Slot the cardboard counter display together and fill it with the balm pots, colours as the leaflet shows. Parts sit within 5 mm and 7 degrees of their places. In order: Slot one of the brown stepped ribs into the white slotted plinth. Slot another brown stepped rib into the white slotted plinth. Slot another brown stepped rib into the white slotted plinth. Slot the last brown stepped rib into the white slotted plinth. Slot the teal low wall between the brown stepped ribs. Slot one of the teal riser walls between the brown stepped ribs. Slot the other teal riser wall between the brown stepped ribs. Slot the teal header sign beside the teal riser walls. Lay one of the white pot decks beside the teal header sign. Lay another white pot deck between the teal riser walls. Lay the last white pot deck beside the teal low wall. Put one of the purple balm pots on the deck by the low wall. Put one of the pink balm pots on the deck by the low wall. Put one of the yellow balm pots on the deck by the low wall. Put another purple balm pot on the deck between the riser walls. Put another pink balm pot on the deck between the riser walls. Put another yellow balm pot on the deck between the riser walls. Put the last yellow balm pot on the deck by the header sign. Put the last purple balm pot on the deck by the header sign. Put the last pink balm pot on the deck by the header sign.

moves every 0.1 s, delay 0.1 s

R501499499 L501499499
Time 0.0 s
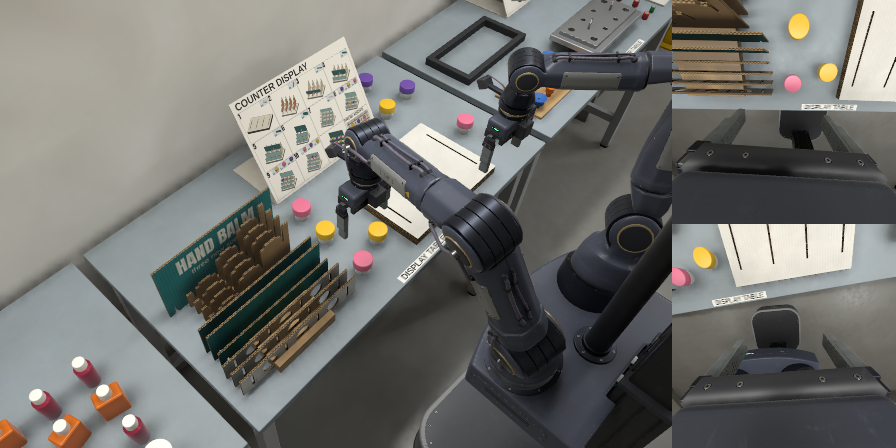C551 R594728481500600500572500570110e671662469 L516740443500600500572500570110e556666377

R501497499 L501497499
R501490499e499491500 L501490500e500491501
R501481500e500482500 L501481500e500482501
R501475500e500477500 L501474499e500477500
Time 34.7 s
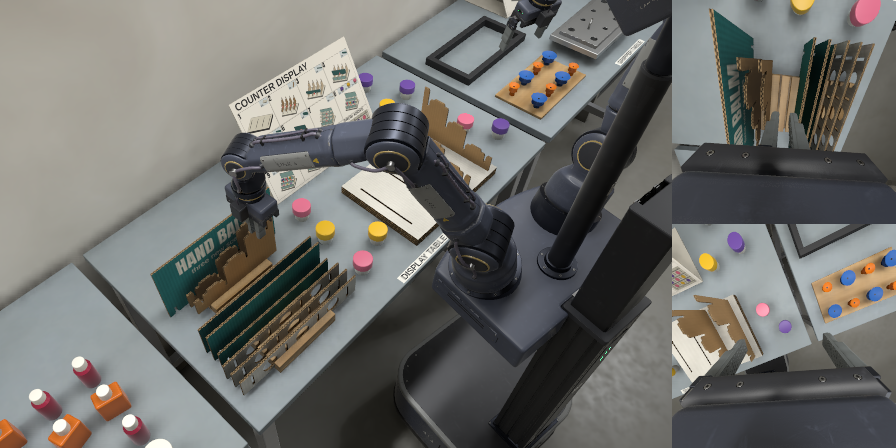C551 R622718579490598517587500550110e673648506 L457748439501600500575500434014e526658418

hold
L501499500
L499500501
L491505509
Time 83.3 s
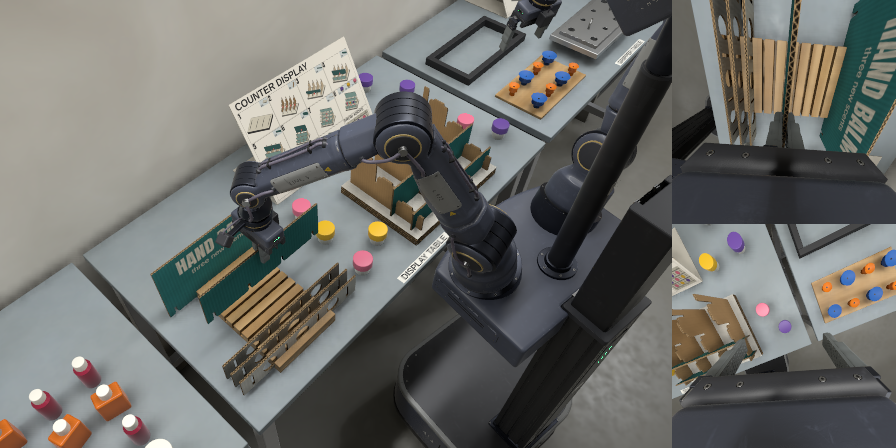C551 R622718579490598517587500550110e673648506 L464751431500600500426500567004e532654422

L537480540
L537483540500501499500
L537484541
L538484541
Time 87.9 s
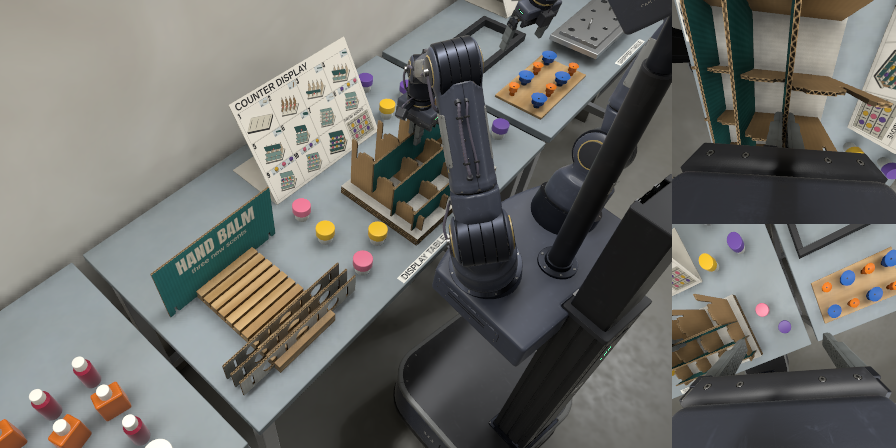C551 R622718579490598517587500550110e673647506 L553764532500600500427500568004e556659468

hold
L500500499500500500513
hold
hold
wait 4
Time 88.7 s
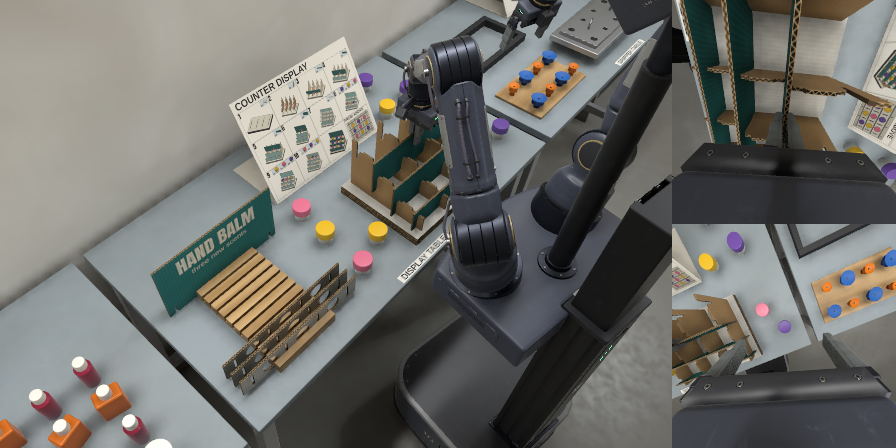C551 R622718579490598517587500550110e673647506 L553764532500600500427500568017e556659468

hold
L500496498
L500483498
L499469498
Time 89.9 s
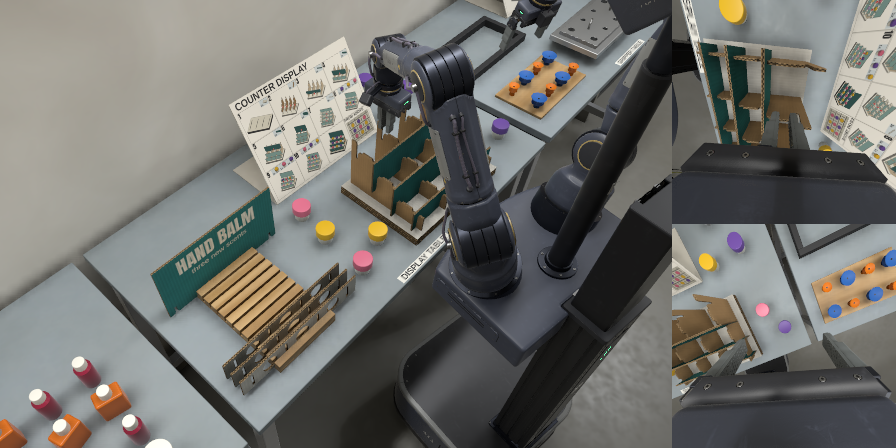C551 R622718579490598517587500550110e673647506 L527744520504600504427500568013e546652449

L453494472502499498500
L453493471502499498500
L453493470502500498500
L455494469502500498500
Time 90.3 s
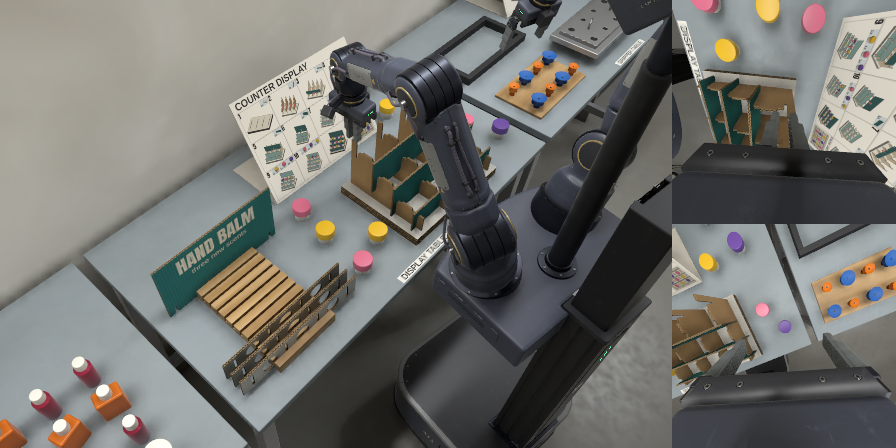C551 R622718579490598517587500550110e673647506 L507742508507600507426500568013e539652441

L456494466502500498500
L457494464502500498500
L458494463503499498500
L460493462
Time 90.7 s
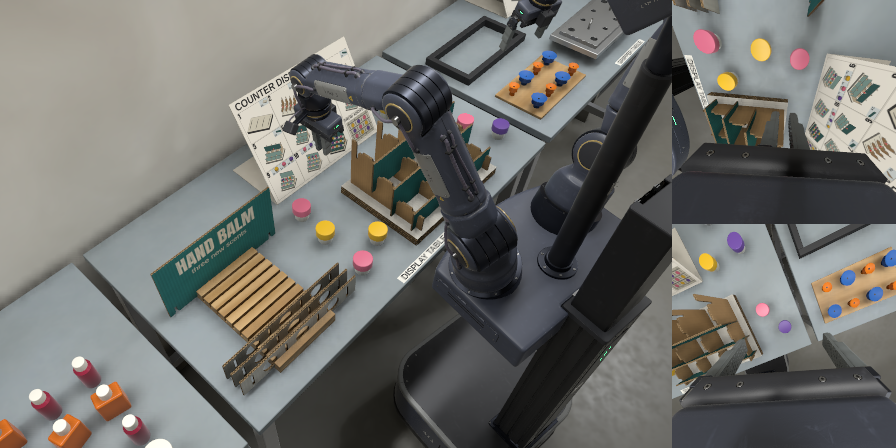C551 R622718579490598517587500550110e673647506 L489739494510599511426500567013e534654435

L462493461502500499500
L463493460502500498500
L464494457503500498500
L466494457502500498500
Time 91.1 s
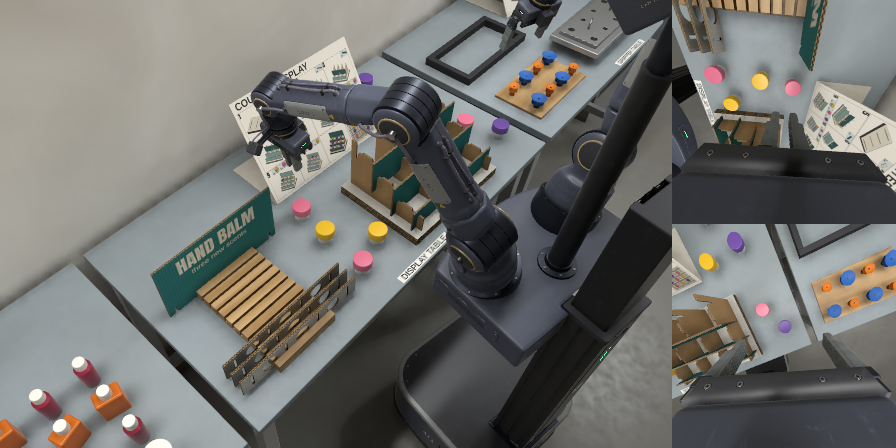C551 R622718579490598517587500550110e673647506 L473737477513598514426500567013e530655430

L468493455502499498500
L470494457502499498500
L474495460502500498500
L480496469
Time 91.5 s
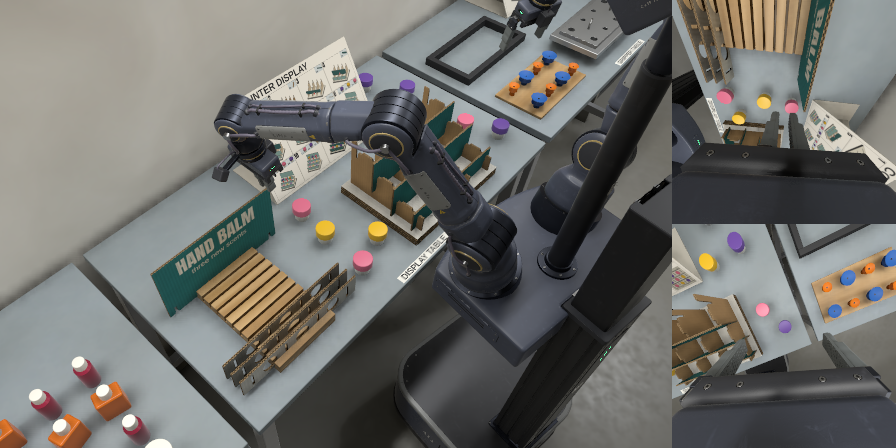C551 R622718579490598517587500550110e673647506 L461735459516597517426500567013e524659426

L490497483501500500500
L497498493
L501499499
hold
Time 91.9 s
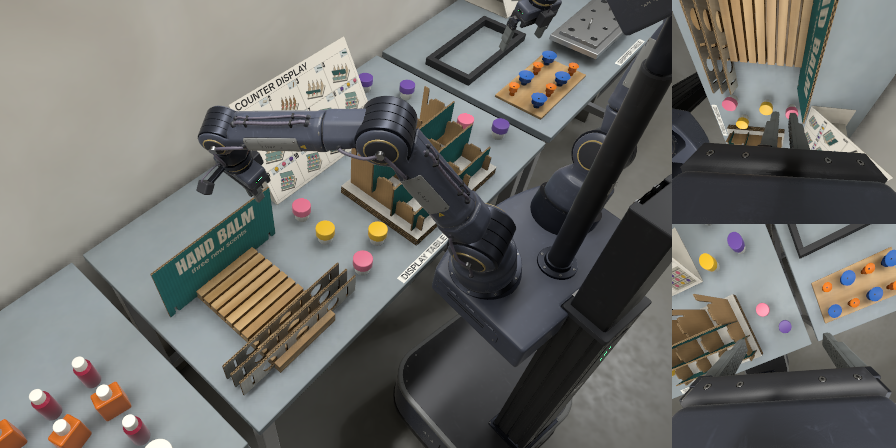C551 R622718579490598517587500550110e673647506 L458734455516597518426500567013e523660425

hold
hold
L502499500
L502499501
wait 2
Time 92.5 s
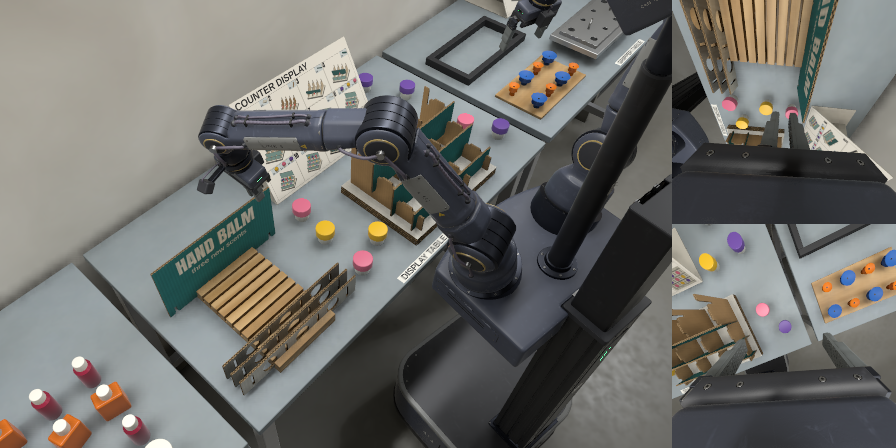C551 R622718579490598517587500550110e673647506 L458734455516597518426500567013e523660426

hold
L490504495
L478509492
L468514489
L465515488
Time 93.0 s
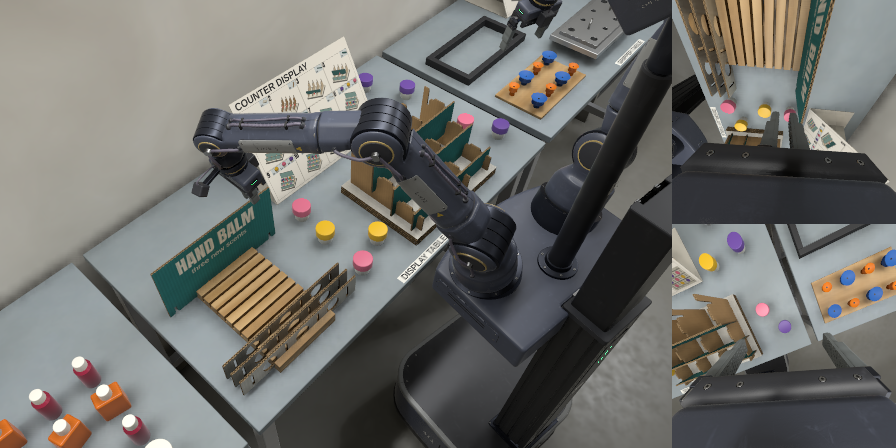C551 R622718579490598517587500550110e673647506 L452736453516597518426500567013e516666427

L465515487
L465516487
L472520490
L482525493
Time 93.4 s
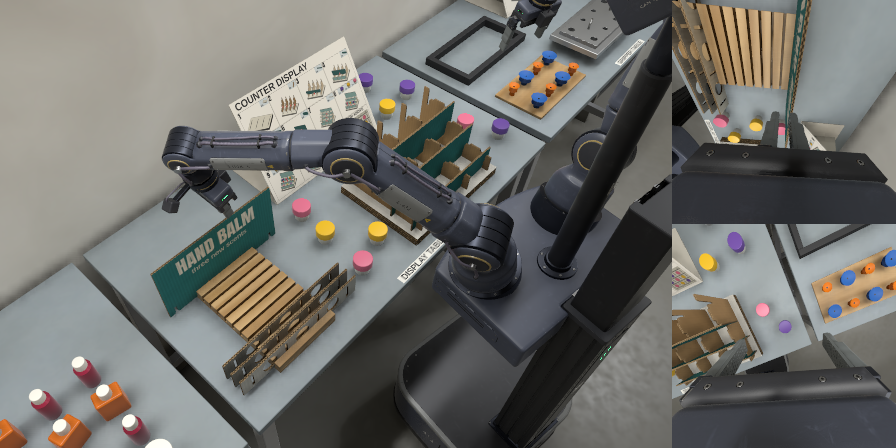C551 R622718579490598517587500550110e673647506 L437743448516597518426500567013e504681429

L492528497
L498528499
L501526500
L501523499500500500487
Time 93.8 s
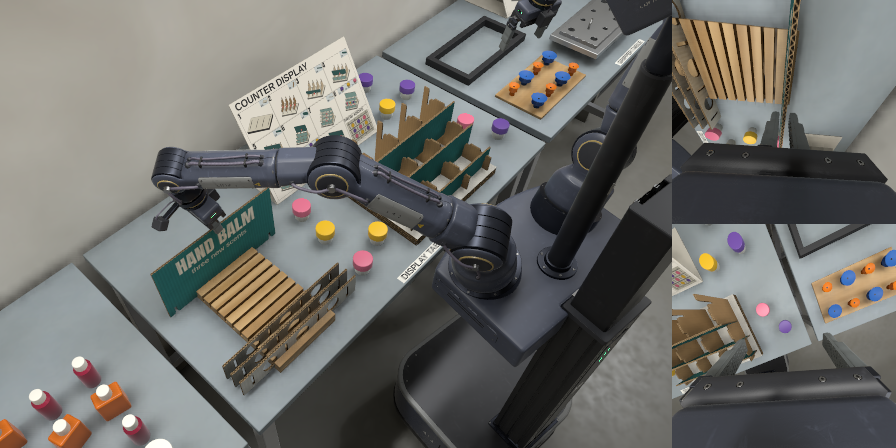C551 R622718579490598517587500550110e673647506 L433755447516597518426500567013e501686429

L501514499
L501505500
hold
hold
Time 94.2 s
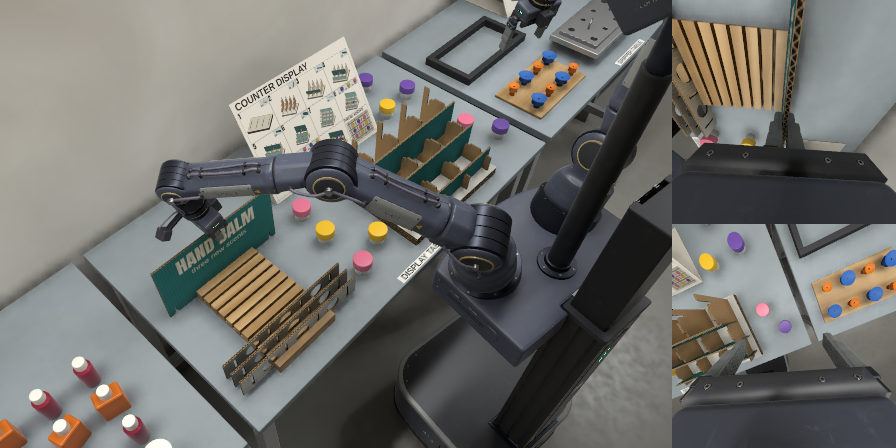C551 R622718579490598517587500550110e673647506 L433760447517597518426500567005e500687429

hold
hold
L501485499
L502470500
L505456501
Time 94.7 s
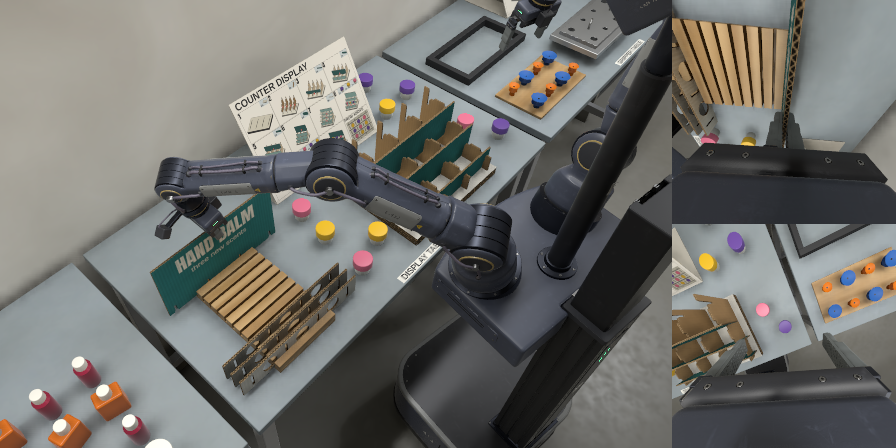C551 R622718579490598517587500550110e673647506 L433755447516597518426500567004e501685429

L510452505
L521454513
L533461522
L542468527
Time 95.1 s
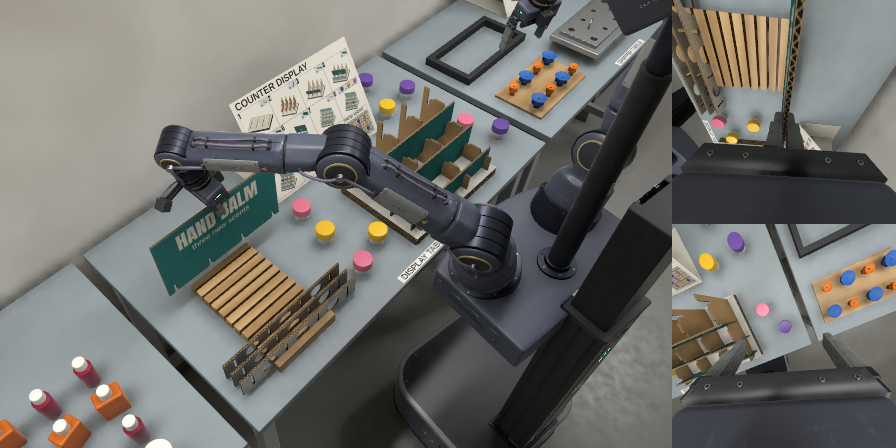C551 R622718579490598517587500550110e673647506 L443735454516597518426500567004e509674430

L544472528
L544474528500501500500
L544473529
L544474528
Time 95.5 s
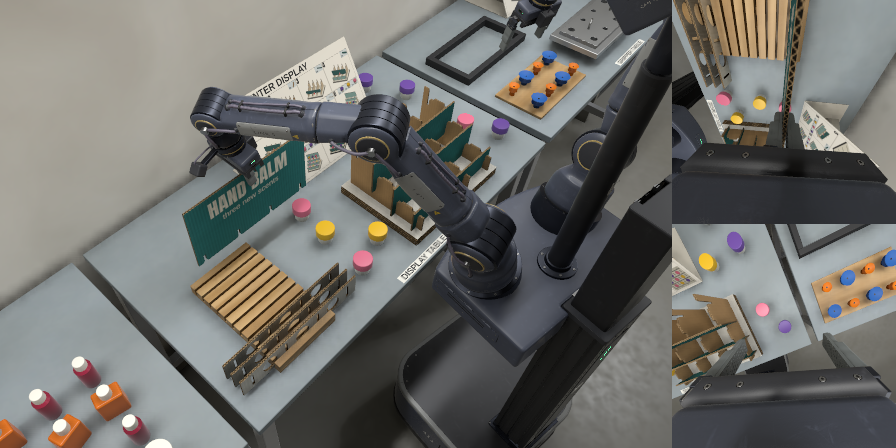C551 R622718579490598517587500550110e673647506 L459726465516597518426500567004e523660429

L545474529
L544474528
L545474529500501499500
L544477531
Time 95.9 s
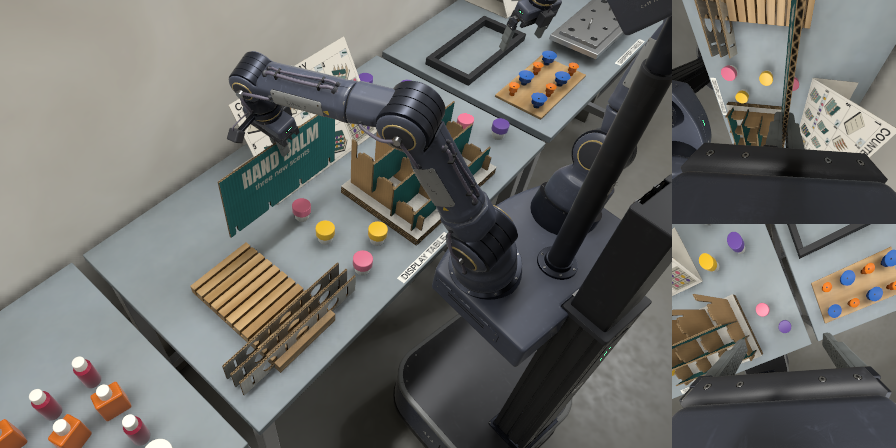C551 R622718579490598517587500550110e673647506 L477716477516597518426500568004e534653426

L544480533
L542485535
L542489537
L542494540
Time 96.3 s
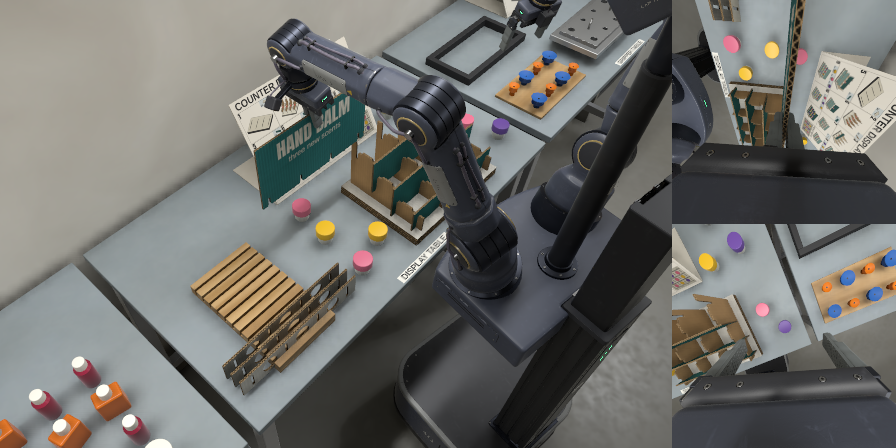C551 R622718579490598517587500550110e673647506 L494709492516597517427500568004e540650426

L540497541
L540498543e501501515
L540498542e501502517
L539499541
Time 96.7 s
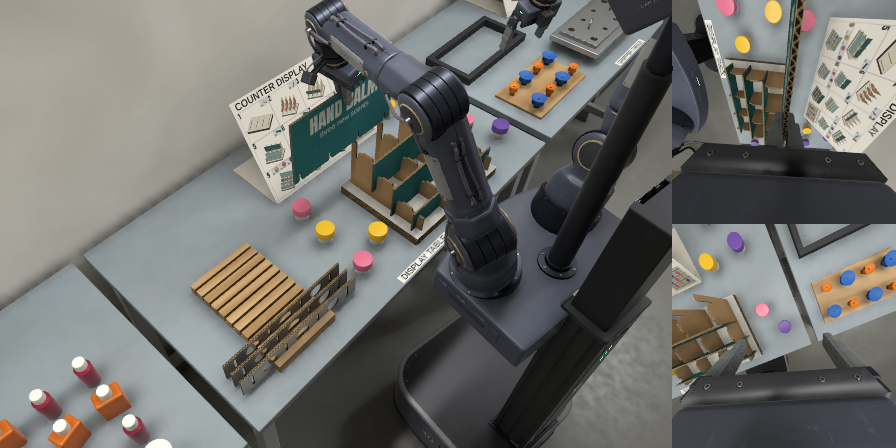C551 R622718579490598517587500550110e673647506 L511709510517597517427501568004e541650432

L539499541
L539499541
L540499542
L539500541
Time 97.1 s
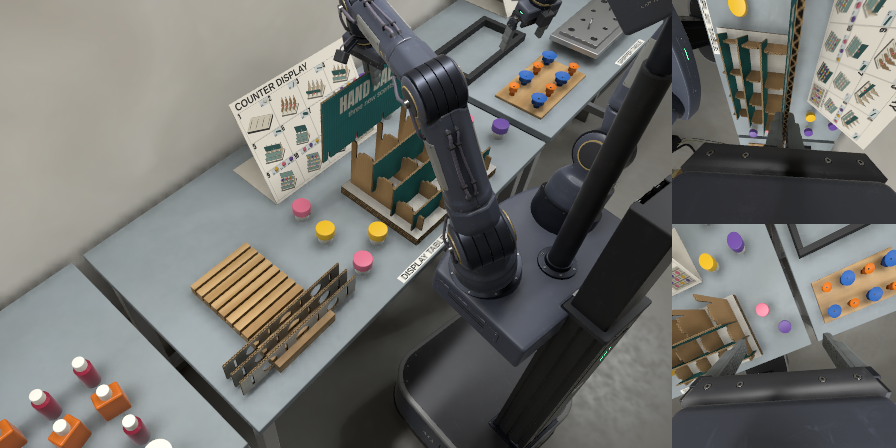C551 R622718579490598517587500550110e673648506 L527709528517597517427500568004e544651444

L538500540
L535501536
L527502528
L516501516
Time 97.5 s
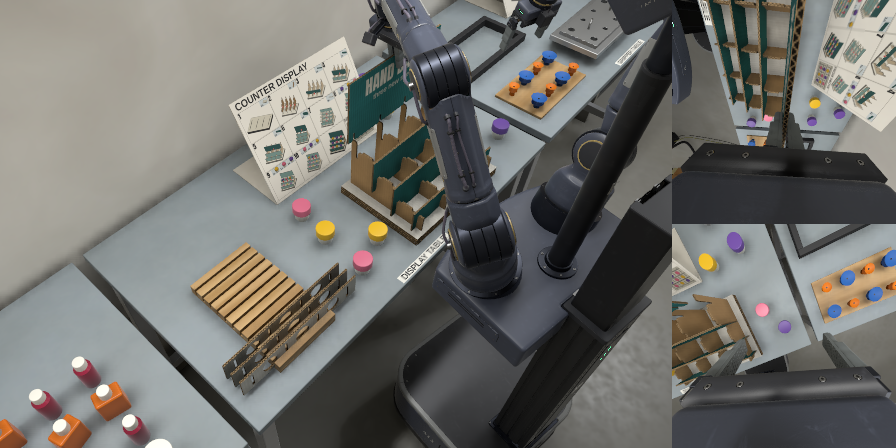C551 R622718579490598517587500550110e673648506 L541709543517597517427500568004e548654456

hold
L501499499
hold
hold
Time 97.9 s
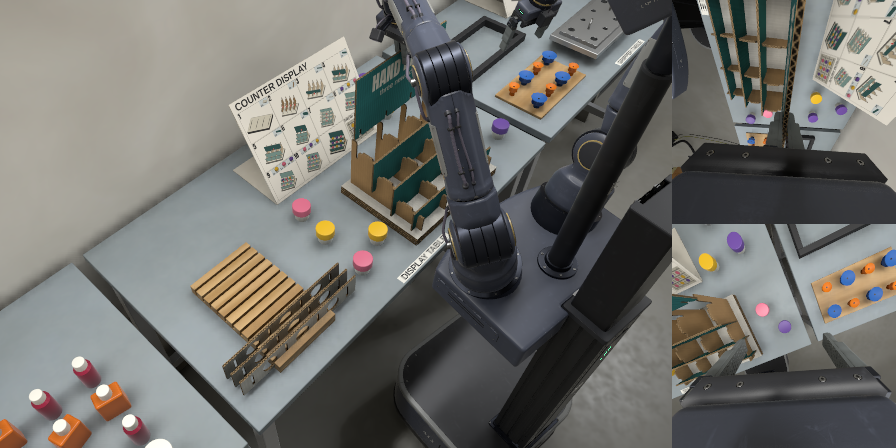C551 R622718579490598517587500550110e673648506 L542709545517597518427500568004e548655457

hold
L499499497
L498499497
hold
hold
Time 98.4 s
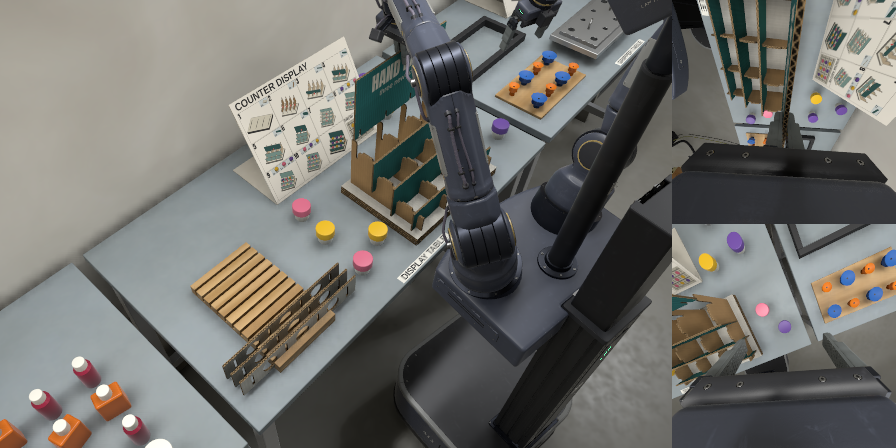C551 R622718579490598517587500550110e673648506 L542709545517597518427500568004e548655457

hold
L500509498
L500518498
L500524498
L500524498
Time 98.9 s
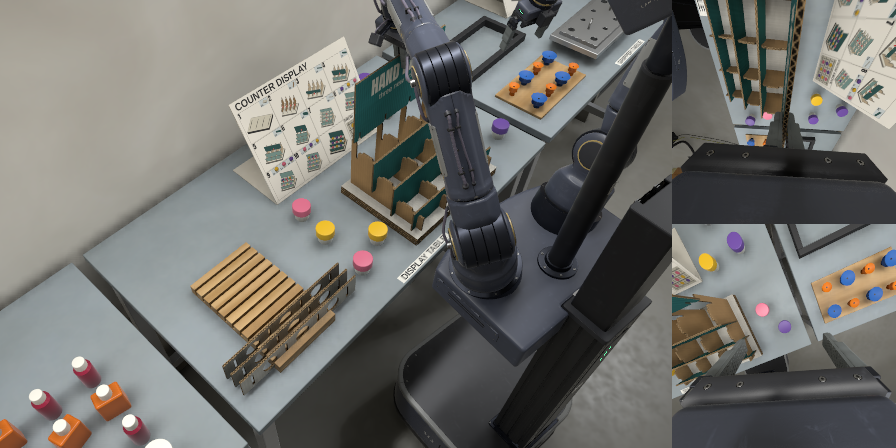C551 R622718579490598517587500550110e673648506 L542714545517597518427500568004e548655457

L500526498
L500526498
L500527498
L500525499
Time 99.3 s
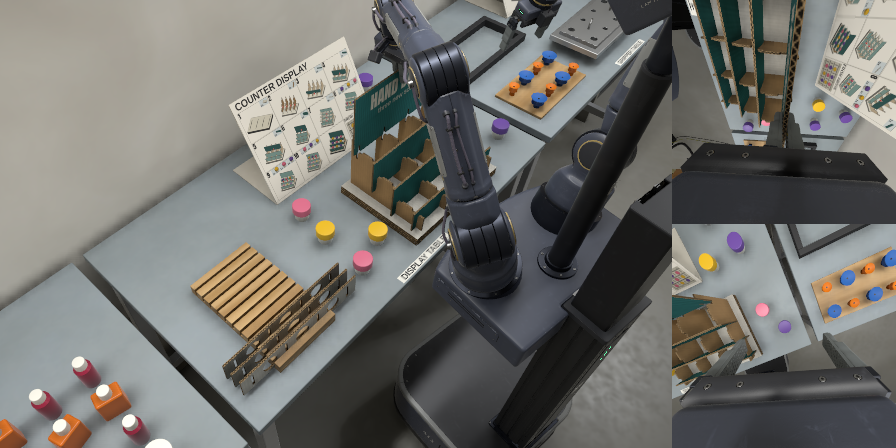C551 R622718579490598517587500550110e673648506 L542726544517597518427500568004e547656458

L500523499
L500519498
L501512498
hold
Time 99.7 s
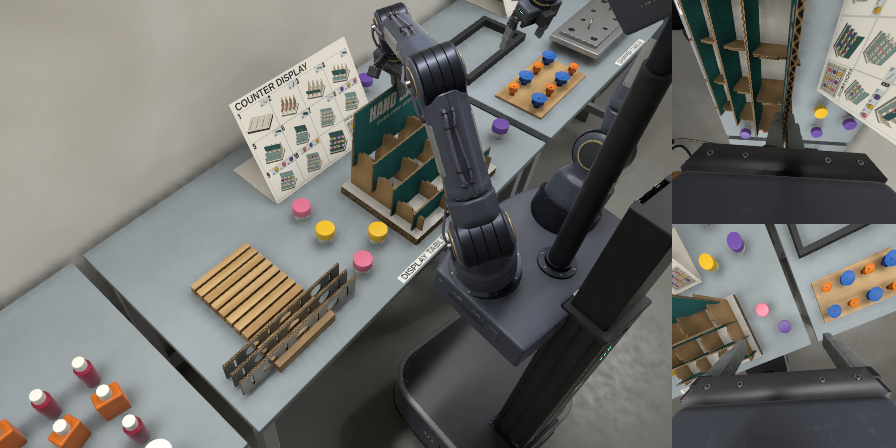C551 R622718579490598517587500550110e673648506 L541735544516597518427500568004e546657459

L500500498
hold
L500500499500500500512
hold
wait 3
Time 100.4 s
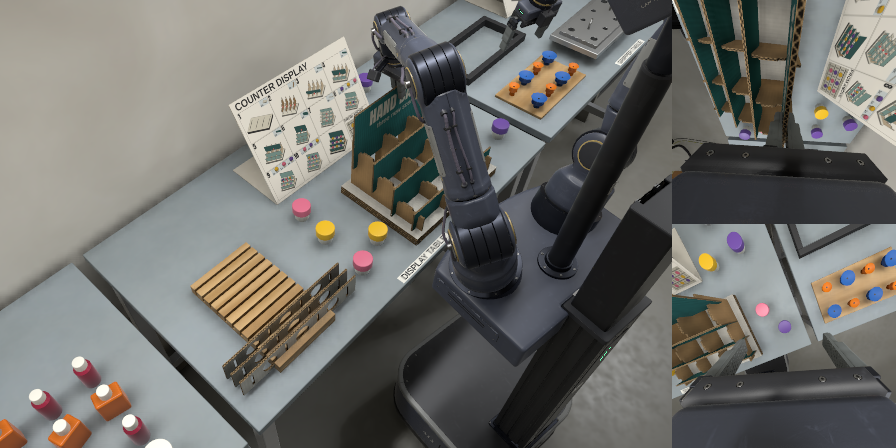C551 R622718579490598517587500550110e673648506 L542735544517597518427500568004e546657459

hold
hold
hold
L500497498
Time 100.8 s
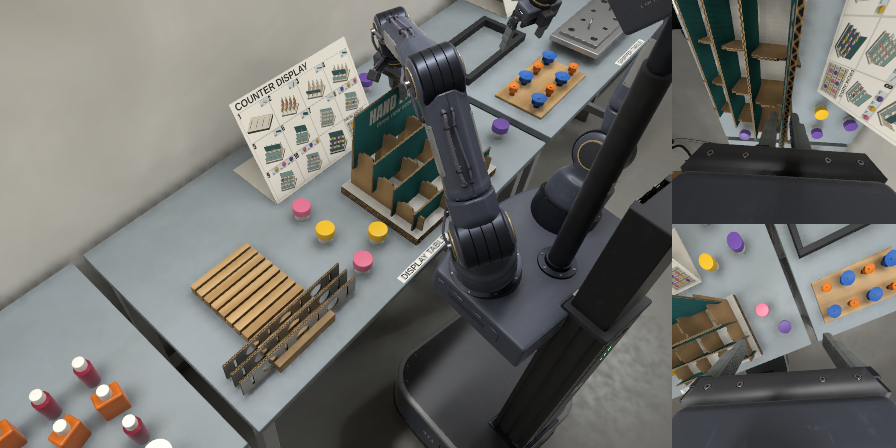C551 R622718579490598517587500550110e673648506 L542735544517597518427500568016e546657459

L500483498
L500468498
L500460492
L499461483
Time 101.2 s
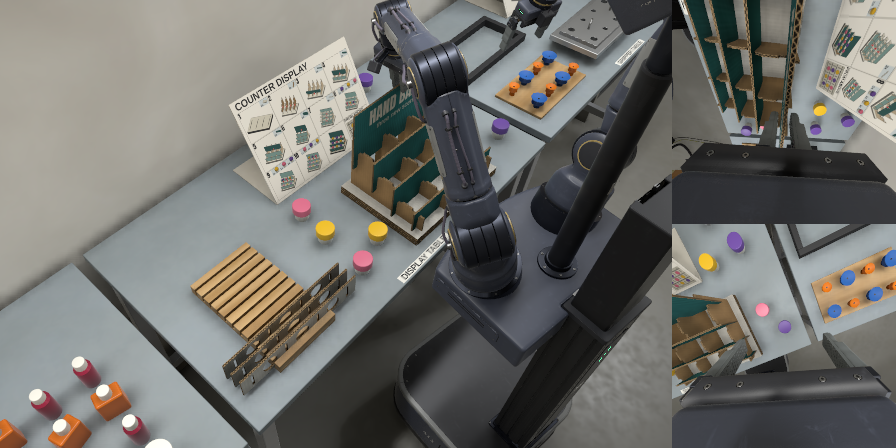C551 R622718579490598517587500550110e673648506 L542725543517597518427500568016e547655457

L497473465
L495489450499499501540
L494498442499498501540
L494499440499499500540
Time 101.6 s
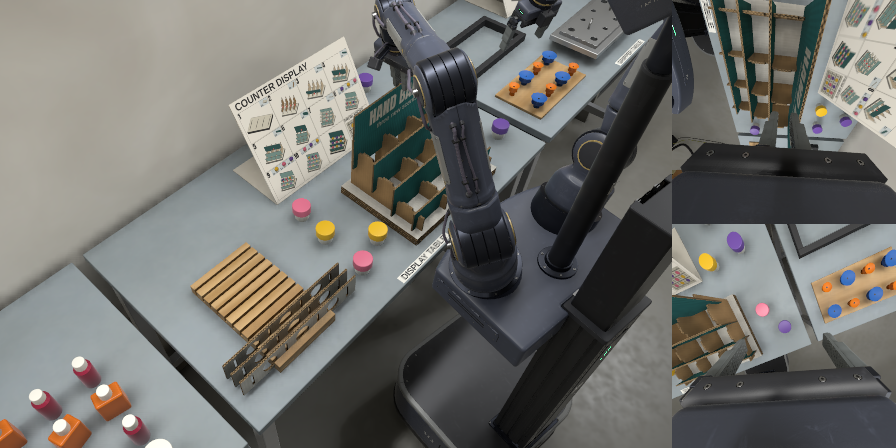C551 R622718579490598517587500550110e673648506 L540718523515597518425499567016e548648439

L493500442499499500540
L493500440499499500540
L495500441499499501540
L494500441498499501540
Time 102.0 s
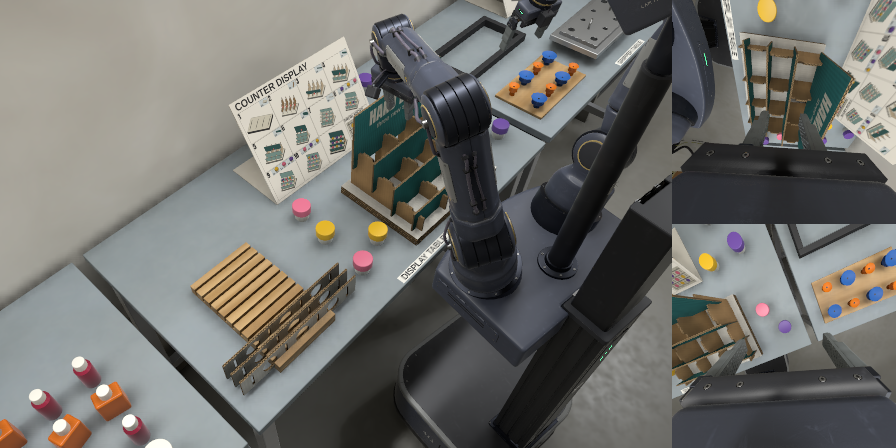C551 R622718579490598517587500550110e673648506 L538718501515597518425499566056e550646417

L492502442498498501534
L489505444499498500500
L483510446502497498500
L478515450505495496500
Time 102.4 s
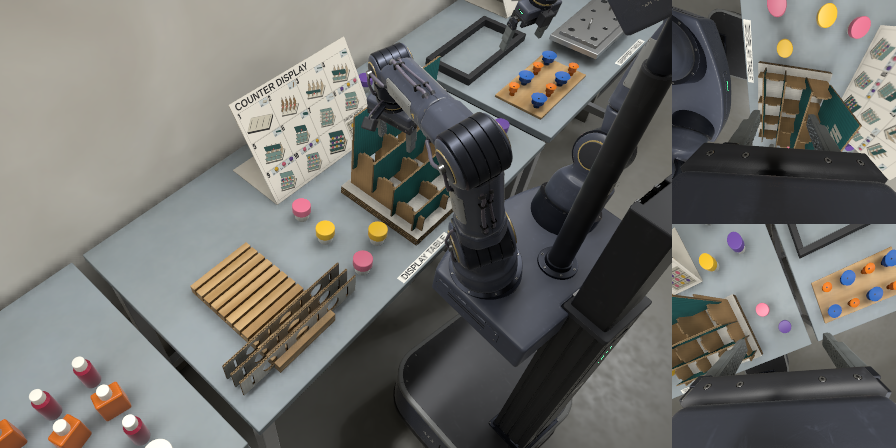C551 R622718579490598517587500550110e673648506 L533721478514597518423499563082e554649397

L473521456509493494500
L471524463511492492500
L468527468512492491500
L467529469513492492500
